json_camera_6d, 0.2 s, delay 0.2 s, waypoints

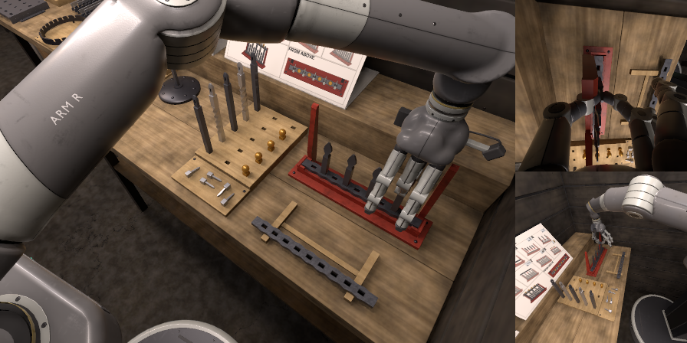R 297 22 635, 1 67 74, -63 58 -52, 0, tips 0 -12 175, 30 94 177, 0 10 177, -30 96 176. Base. Camera 668, -6 -61 -79
{"arm": {"position": [0.297, 0.022, 0.635], "rotation": [0.777, 0.463, -0.427, -0.630, 0.578, -0.520], "gripper": 0.000, "thumb": [0.000, -0.012, 0.175], "index": [0.030, 0.094, 0.177], "middle": [0.000, 0.010, 0.177], "ring": [-0.030, 0.096, 0.176]}, "base": [0.000, 0.000, 0.000]}

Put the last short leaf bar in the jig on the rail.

{"arm": {"position": [0.299, 0.023, 0.637], "rotation": [0.776, 0.464, -0.427, -0.631, 0.576, -0.520], "gripper": 0.000, "thumb": [0.000, 0.009, 0.163], "index": [0.030, 0.094, 0.177], "middle": [0.000, -0.024, 0.157], "ring": [-0.030, 0.095, 0.176]}, "base": [0.000, 0.000, 0.000]}
